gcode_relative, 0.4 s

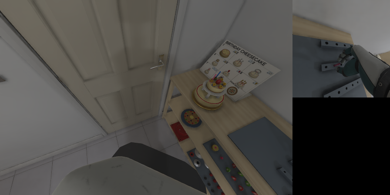R 377 -714 74, 0 0 -100, 15 -99 0, 16, tips 15 32 125, 24 62 125, 6 62 125, -10 40 66, -21 39 60. Base. Camera 59 20 696, 55 22 -80, 37 -93 0

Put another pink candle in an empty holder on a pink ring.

G91 G1 X0.7 Y-0.2 Z-8.1 A0.0 B0.0 C0.0 S15.4
